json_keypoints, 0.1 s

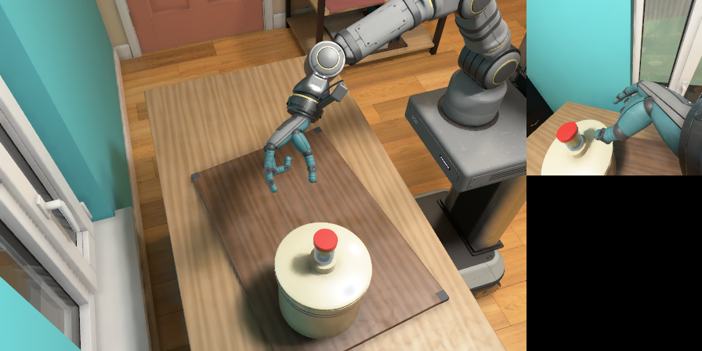R 616 244 1115, 1 77 -64, 100 -2 -1, 38, tips 13 5 104, 13 74 105, 6 37 62. Base. Camera 770 701 1742, -14 -61 -78, -96 28 -5
{"arm": {"points": [615.1, 151.5, 1191.7, 587.2, 244.2, 1115.1, 645.1, 243.1, 1114.7], "thumb": [12.8, 4.7, 104.4], "index": [13.0, 73.7, 105.2], "middle": [5.5, 36.8, 62.0]}, "base": [0.0, 0.0, 0.000]}

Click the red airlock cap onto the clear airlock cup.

{"arm": {"points": [621.1, 129.0, 1200.3, 593.2, 221.5, 1123.6, 650.7, 220.6, 1123.2], "thumb": [12.1, 4.8, 104.4], "index": [13.1, 73.9, 105.2], "middle": [5.5, 36.8, 62.1]}}
